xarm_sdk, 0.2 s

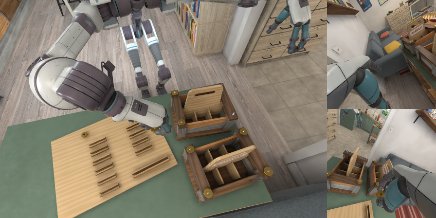R 870 -149 1047, -1 0 -100, 51 86 0, 17, tips 22 39 153, 34 77 155, 8 75 154. L 680 498 1046, 0 1 -100, -100 -1 0, 119, tips 21 14 152, 30 -130 154, 6 -130 154. Camera 1088 -155 1523, -49 11 -86, 34 94 -7
right.set_servo_cartesian([869.6, -149.3, 1047.3, -179.8, -0.4, 149.0])
right.set_gripper_position(119)
right.move_thumb(21.7, 39.0, 152.6)
right.move_index(34.1, 77.0, 154.8)
right.move_middle(8.4, 75.1, 153.8)
left.set_servo_cartesian([679.6, 498.2, 1045.7, -179.9, 0.4, -89.7])
left.set_gripper_position(850)
left.move_thumb(21.4, 13.5, 151.9)
left.move_index(29.9, -129.6, 153.6)
left.move_middle(5.8, -130.1, 154.5)

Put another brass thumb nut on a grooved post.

right.set_servo_cartesian([870.0, -84.2, 1055.3, -180.1, -0.1, 153.0])
right.set_gripper_position(15)
right.move_thumb(26.0, 70.8, 139.8)
right.move_index(30.8, 58.4, 148.1)
right.move_middle(7.7, 60.5, 147.3)
left.set_servo_cartesian([679.4, 498.6, 1045.8, -179.8, 0.3, -89.7])
